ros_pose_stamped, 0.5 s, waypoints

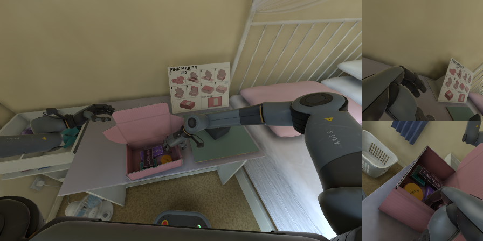R 442 49 780, 7 -2 -100, -21 98 -4, 57, tips 17 7 124, 26 75 124, 6 87 125, -16 87 121. L 526 377 943, 12 -94 -31, -99 -15 7, 47, tips 17 -15 123, 26 -78 125, 6 -78 125, -15 -79 121. Base. Head 3 48. Camera 126 4 1362, 67 3 -74, 5 -100 0
right_pose: {position: {x: 0.4423, y: 0.0493, z: 0.7802}, orientation: {x: -0.106, y: 0.994, z: -0.016, w: 0.036}}
right_gripper: {position: 0.0572}
right_thumb: {thumb_x: 0.0172, thumb_y: 0.0072, thumb_z: 0.1235}
right_index: {index_x: 0.0261, index_y: 0.0748, index_z: 0.1241}
right_middle: {middle_x: 0.0056, middle_y: 0.0869, middle_z: 0.1245}
right_ring: {ring_x: -0.0162, ring_y: 0.0871, ring_z: 0.1213}
left_pose: {position: {x: 0.5260, y: 0.3770, z: 0.9432}, orientation: {x: 0.626, y: -0.511, z: 0.428, w: 0.405}}
left_gripper: {position: 0.0467}
left_thumb: {thumb_x: 0.0170, thumb_y: -0.0152, thumb_z: 0.1234}
left_index: {index_x: 0.0264, index_y: -0.0783, index_z: 0.1245}
left_middle: {middle_x: 0.0056, middle_y: -0.0785, middle_z: 0.1247}
left_ring: {ring_x: -0.0154, ring_y: -0.0785, ring_z: 0.1206}
base: {forward: 0.0000, left: 0.0000, turn_left: 0.000}
head: {pan: 0.052, tilt: 0.839}

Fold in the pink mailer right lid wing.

right_pose: {position: {x: 0.4426, y: 0.0443, z: 0.7688}, orientation: {x: -0.109, y: 0.993, z: -0.030, w: 0.038}}
right_gripper: {position: 0.0632}
right_thumb: {thumb_x: 0.0173, thumb_y: 0.0070, thumb_z: 0.1235}
right_index: {index_x: 0.0272, index_y: 0.0871, index_z: 0.1250}
right_middle: {middle_x: 0.0056, middle_y: 0.0871, middle_z: 0.1245}
right_ring: {ring_x: -0.0160, ring_y: 0.0873, ring_z: 0.1213}
left_pose: {position: {x: 0.5279, y: 0.3773, z: 0.9423}, orientation: {x: 0.627, y: -0.510, z: 0.428, w: 0.405}}
left_thumb: {thumb_x: 0.0169, thumb_y: -0.0156, thumb_z: 0.1234}
left_index: {index_x: 0.0262, index_y: -0.0784, index_z: 0.1245}
left_middle: {middle_x: 0.0056, middle_y: -0.0780, middle_z: 0.1249}
left_ring: {ring_x: -0.0159, ring_y: -0.0783, ring_z: 0.1206}
head: {pan: 0.055, tilt: 0.838}
